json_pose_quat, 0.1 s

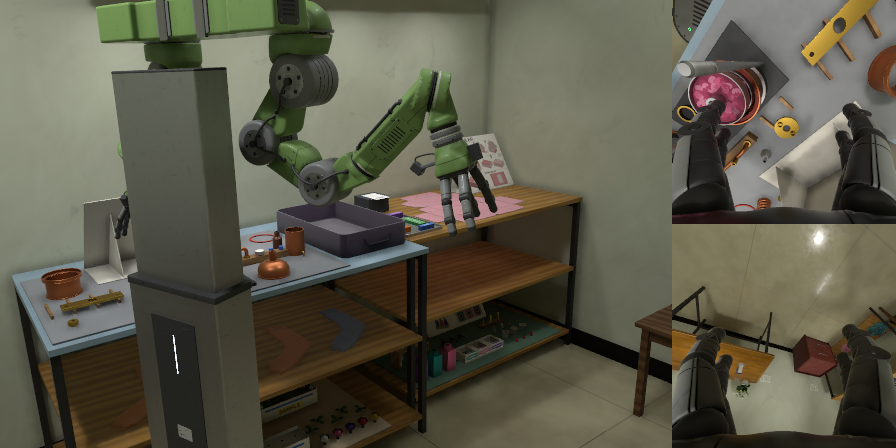R 105 -569 1156, 3 -34 -94, 100 8 0, 126, tips 18 -74 147, 18 74 147, -18 74 147, -18 -74 147. L 150 495 970, -2 -1 -100, -37 93 0, 126, tips 18 74 147, 18 -74 147, -18 -74 147, -18 74 147. Base. Camera -955 -977 1454, 80 55 -26, 56 -83 -4
{"right": {"position": [0.105, -0.569, 1.156], "rotation": [0.127, 0.667, 0.725, -0.115], "gripper": 0.126, "thumb": [0.018, -0.074, 0.147], "index": [0.018, 0.074, 0.147], "middle": [-0.018, 0.074, 0.147], "ring": [-0.018, -0.074, 0.147]}, "left": {"position": [0.150, 0.495, 0.970], "rotation": [0.013, 0.187, -0.982, 0.000], "gripper": 0.126, "thumb": [0.018, 0.074, 0.147], "index": [0.018, -0.074, 0.147], "middle": [-0.018, -0.074, 0.147], "ring": [-0.018, 0.074, 0.147]}, "base": [0.000, 0.000, 0.000]}

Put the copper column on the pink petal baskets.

{"right": {"position": [0.105, -0.568, 1.156], "rotation": [0.127, 0.667, 0.725, -0.116]}, "left": {"position": [0.117, 0.557, 0.969], "rotation": [0.021, 0.148, -0.989, -0.006]}}
